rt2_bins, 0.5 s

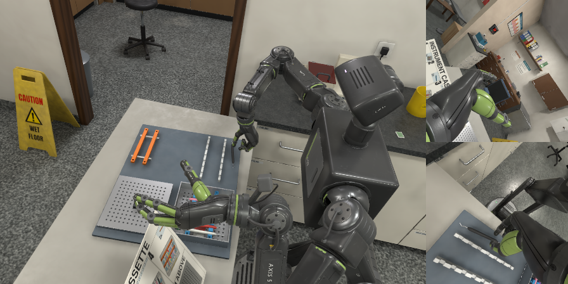R 317 -236 955, 45 3 -89, -89 -4 -45, 6, tips 15 32 124, 16 62 125, 6 44 74, -10 40 66, -21 39 59. L 469 301 1334, 83 -56 3, -56 -82 10, 96, tips 15 12 123, 21 -106 124, 4 -106 125, -13 -107 122, -28 -104 102. Base. Camera 355 696 1839, 5 -72 -69, -98 -15 9

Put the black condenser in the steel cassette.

0 126 119 116 129 127 133 239 128 128 128 128 128 128 128 128 128 128 128 128 128 128 128 128 128 128 128 128 128 0 128 128 128 128 128 128 128 128 128 128 128 128 128 128 128 128 128 128
